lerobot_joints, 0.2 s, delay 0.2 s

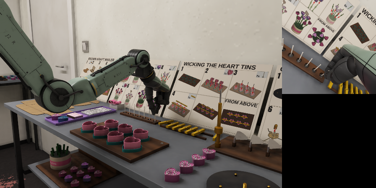R joints 6 26 87 4 -77 -6, 742 -37 59, 0 0 -100, 100 0 0, 0, tips 20 47 148, 22 65 150, 8 53 85, -13 49 75. Torso joints 670. Base. Camera -26 -736 329, 68 71 -19, 72 -70 0
{"j1.pos": 6.0, "j2.pos": 26.3, "j3.pos": 87.3, "j4.pos": 3.7, "j5.pos": -77.0, "j6.pos": -5.6, "grip.pos": 0, "thumb_x.pos": 19.8, "thumb_y.pos": 47.1, "thumb_z.pos": 147.9, "index_x.pos": 22.2, "index_y.pos": 64.9, "index_z.pos": 150.4, "middle_x.pos": 8.0, "middle_y.pos": 52.8, "middle_z.pos": 84.8, "ring_x.pos": -13.3, "ring_y.pos": 48.7, "ring_z.pos": 75.1, "t1.pos": 669.9, "forward.pos": 0.0, "left.pos": 0.0, "turn_left.pos": 0.0}

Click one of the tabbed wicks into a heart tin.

{"j1.pos": 6.2, "j2.pos": 27.2, "j3.pos": 89.4, "j4.pos": 3.8, "j5.pos": -80.0, "j6.pos": -5.5, "grip.pos": 0, "thumb_x.pos": 20.4, "thumb_y.pos": 51.9, "thumb_z.pos": 146.6, "index_x.pos": 23.0, "index_y.pos": 59.8, "index_z.pos": 148.8, "middle_x.pos": 8.1, "middle_y.pos": 52.9, "middle_z.pos": 79.3, "ring_x.pos": -13.3, "ring_y.pos": 49.2, "ring_z.pos": 70.7, "t1.pos": 670.0, "forward.pos": -0.1, "left.pos": 0.0, "turn_left.pos": 0.0}
